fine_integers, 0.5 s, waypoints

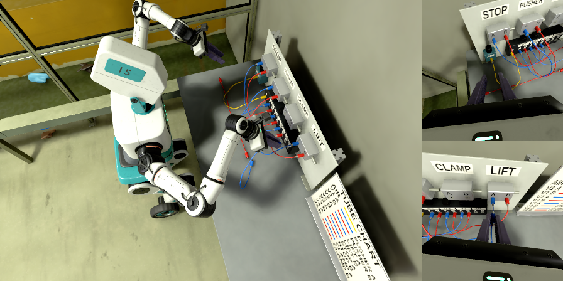R 565 -294 1096, 66 -10 -74, -14 -99 0, 14. L 463 201 1098, 66 -10 -74, -15 -99 0, 34. Base. Camera 226 -708 2109, 8 44 -90, 97 -24 -3
56484,-29395,109627,28739,-2016,11079,1373,46262,20072,109809,28702,-2146,11079,3372,0,0,0

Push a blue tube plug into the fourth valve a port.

59063,-22539,104988,29343,144,11340,0,46270,20072,109811,28693,-2150,11079,3372,-1,-2,-1
